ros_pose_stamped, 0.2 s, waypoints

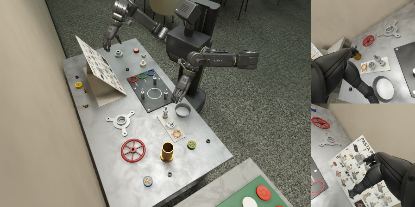R 523 -221 285, 0 0 -100, 100 0 0, 81, tips 13 -10 103, 18 89 104, 3 89 105, -11 90 102, -24 88 86. L 499 246 185, 1 0 -100, -99 -10 -1, 81, tips 13 31 89, 18 -110 89, 3 -110 91, -11 -111 87, -26 -105 70. Base. Camera 1050 546 916, -46 -39 -80, -65 76 0
right_pose: {position: {x: 0.5232, y: -0.2207, z: 0.2851}, orientation: {x: -0.707, y: -0.707, z: 0.001, w: 0.001}}
right_gripper: {position: 0.0806}
right_thumb: {thumb_x: 0.0125, thumb_y: -0.0103, thumb_z: 0.1033}
right_index: {index_x: 0.0178, index_y: 0.0890, index_z: 0.1043}
right_middle: {middle_x: 0.0033, middle_y: 0.0895, middle_z: 0.1053}
right_ring: {ring_x: -0.0106, ring_y: 0.0899, ring_z: 0.1022}
right_little: {little_x: -0.0237, little_y: 0.0878, little_z: 0.0858}
left_pose: {position: {x: 0.4988, y: 0.2460, z: 0.1848}, orientation: {x: -0.743, y: 0.669, z: -0.002, w: 0.003}}
left_gripper: {position: 0.0806}
left_thumb: {thumb_x: 0.0132, thumb_y: 0.0313, thumb_z: 0.0886}
left_index: {index_x: 0.0177, index_y: -0.1102, index_z: 0.0895}
left_middle: {middle_x: 0.0032, middle_y: -0.1103, middle_z: 0.0908}
left_ring: {ring_x: -0.0107, ring_y: -0.1110, ring_z: 0.0874}
left_little: {little_x: -0.0260, little_y: -0.1053, little_z: 0.0696}
base: {forward: 0.0000, left: 0.0000, turn_left: 0.000}

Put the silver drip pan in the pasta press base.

right_pose: {position: {x: 0.5231, y: -0.2207, z: 0.2852}, orientation: {x: -0.707, y: -0.707, z: 0.000, w: 0.000}}
left_pose: {position: {x: 0.4828, y: 0.2659, z: 0.1362}, orientation: {x: -0.755, y: 0.656, z: -0.001, w: -0.002}}
left_thumb: {thumb_x: 0.0131, thumb_y: 0.0315, thumb_z: 0.0884}
left_index: {index_x: 0.0176, index_y: -0.1101, index_z: 0.0892}
left_middle: {middle_x: 0.0033, middle_y: -0.1105, middle_z: 0.0903}
left_ring: {ring_x: -0.0106, ring_y: -0.1110, ring_z: 0.0873}
left_little: {little_x: -0.0260, little_y: -0.1058, little_z: 0.0698}
